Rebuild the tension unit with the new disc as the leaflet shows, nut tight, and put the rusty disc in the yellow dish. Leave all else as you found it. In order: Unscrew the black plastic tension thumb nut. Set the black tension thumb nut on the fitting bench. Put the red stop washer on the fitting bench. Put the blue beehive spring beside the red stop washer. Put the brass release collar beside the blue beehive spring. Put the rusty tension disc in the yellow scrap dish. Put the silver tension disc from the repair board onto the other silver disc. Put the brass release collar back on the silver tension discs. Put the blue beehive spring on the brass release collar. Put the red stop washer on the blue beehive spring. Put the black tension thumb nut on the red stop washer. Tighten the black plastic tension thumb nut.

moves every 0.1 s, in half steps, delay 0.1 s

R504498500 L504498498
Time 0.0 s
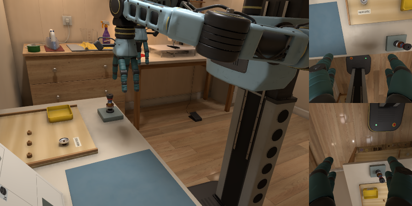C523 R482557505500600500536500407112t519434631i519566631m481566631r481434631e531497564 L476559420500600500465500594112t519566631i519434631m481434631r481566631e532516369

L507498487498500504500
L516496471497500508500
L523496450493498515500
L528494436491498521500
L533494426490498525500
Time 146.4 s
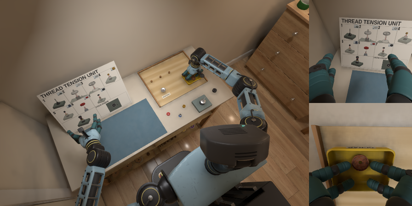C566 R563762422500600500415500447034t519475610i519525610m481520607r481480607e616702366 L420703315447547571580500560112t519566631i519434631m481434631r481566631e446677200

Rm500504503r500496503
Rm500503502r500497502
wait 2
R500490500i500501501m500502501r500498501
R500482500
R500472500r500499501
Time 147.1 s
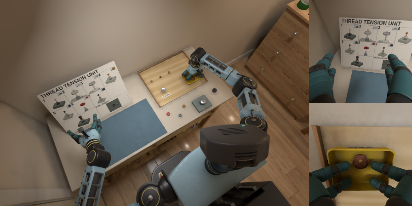C566 R563762422500600500415500447035t519474610i519526610m481525610r481475610e616702366 L420703315447547571580500560112t519566631i519434631m481434631r481566631e446677200

R500466498
R500462498
R496462494500498500500
R482462488500494500500
R464462482500490500500
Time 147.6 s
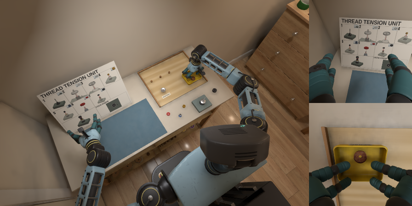C566 R563755422500600500415500447036t519474610i519526610m481526610r481474610e616700367 L420703315447547571580500560112t519566631i519434631m481434631r481566631e446677200

R446468474500488500500
R432474468500484500500
R426482464500484500500
R422490464500482502500
R420496462500482502500
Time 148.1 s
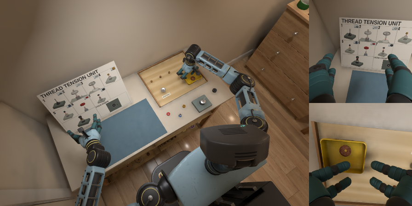C566 R552750417500600501420501440036t519474610i519526610m481526610r481474610e612699368 L420703315447547571580500560112t519566631i519434631m481434631r481566631e446677200

R418500460500480500500
R416500458500480500500
R416502456500480500500
R418504456500480502500
R422506458500480502500
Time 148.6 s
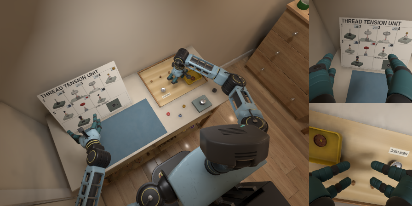C566 R536750409500600501429501430036t519474610i519526610m481526610r481474610e602700369 L420703315447547571580500560112t519566631i519434631m481434631r481566631e446677200

R426504460500480502500
R430502464500480500500
R436504468500480500500
R442508472500480500500
R452516474500480502500
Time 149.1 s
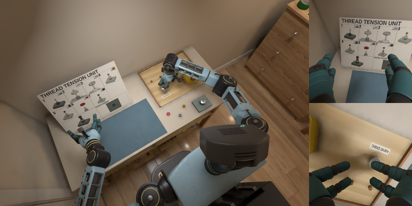C566 R521751402500600500439500421036t519474610i519526610m481526610r481474610e591700368 L420703315447547571580500560112t519566631i519434631m481434631r481566631e446677200

R458524478500482502500
R466528480500482502500
R472530484500484502500
R476526488500488500500
R480522490500492500500
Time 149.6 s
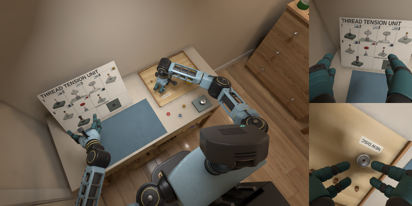C566 R513756398500600500449500414036t519474610i519526610m481526610r481474610e584701366 L420703315447547571580500560112t519566631i519434631m481434631r481566631e446677200

hold
R494506496
R500502498
hold
hold
hold
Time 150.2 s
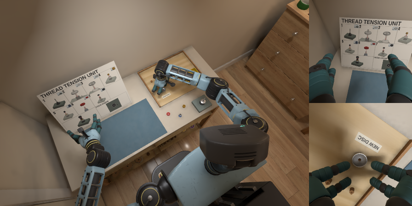C566 R511759397500600500451500413036t519474610i519526610m481526610r481474610e581702365 L420703315447547571580500560112t519566631i519434631m481434631r481566631e446677200

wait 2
R502504500
R504508500
R504514500
R504514500
R504516502
R502514500
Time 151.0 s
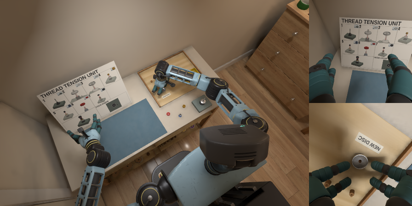C566 R511760398500600500451500413036t519474610i519526610m481526610r481474610e581702364 L420703315447547571580500560112t519566631i519434631m481434631r481566631e446677200

R502516500
R502514500
R502512500
R502508500
hold
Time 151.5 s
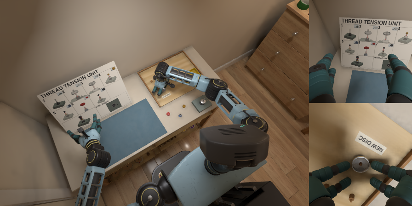C566 R511763398500600500451500413036t519474610i519526610m481526610r481474610e580703364 L420703315447547571580500560112t519566631i519434631m481434631r481566631e446677200

hold
hold
Rt500502499i500499499m500499499r500501499
Rt500504499i500491499m500496499r500509499
hold
R504500498t500505500i500498499m500495500r500503499
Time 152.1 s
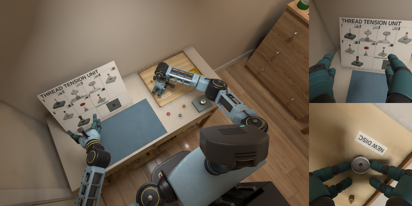C566 R511764398500600500451500413029t519477609i519522610m481524609r481478610e580703364 L420703315447547571580500560112t519566631i519434631m481434631r481566631e446677200

Rt500500499i500500499m500495500r500503500
Rt500501500i500498499m500497500r500501500
Rt500502498i500494497m500498498r500504498
Rt500504498i500491496m500497497r500506497
Ri500492496r500505497
